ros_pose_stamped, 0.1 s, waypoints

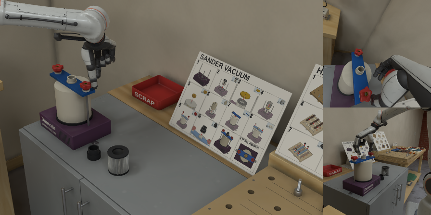R 533 -249 232, -1 0 -100, 80 60 -1, 57, tips 13 22 176, 34 101 178, 8 101 178, -14 56 91, -31 56 82. Base. Camera -686 -1413 1114, 70 50 -51, 59 -81 1
pose: {position: {x: 0.5328, y: -0.2490, z: 0.2323}, orientation: {x: -0.448, y: -0.894, z: 0.001, w: 0.005}}
gripper: {position: 0.0570}
thumb: {thumb_x: 0.0133, thumb_y: 0.0224, thumb_z: 0.1760}
index: {index_x: 0.0340, index_y: 0.1005, index_z: 0.1784}
middle: {middle_x: 0.0084, middle_y: 0.1008, middle_z: 0.1779}
ring: {ring_x: -0.0142, ring_y: 0.0563, ring_z: 0.0907}
little: {little_x: -0.0309, little_y: 0.0564, little_z: 0.0817}
base: {forward: 0.0000, left: 0.0000, turn_left: 0.000}

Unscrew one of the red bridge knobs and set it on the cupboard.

pose: {position: {x: 0.5233, y: -0.2188, z: 0.2323}, orientation: {x: -0.465, y: -0.886, z: 0.000, w: 0.003}}
gripper: {position: 0.0457}
thumb: {thumb_x: 0.0243, thumb_y: 0.0351, thumb_z: 0.1759}
index: {index_x: 0.0341, index_y: 0.1006, index_z: 0.1784}
middle: {middle_x: 0.0084, middle_y: 0.1006, middle_z: 0.1779}
ring: {ring_x: -0.0141, ring_y: 0.0568, ring_z: 0.0932}
little: {little_x: -0.0300, little_y: 0.0565, little_z: 0.0833}
base: {forward: 0.0003, left: -0.0002, turn_left: 0.000}
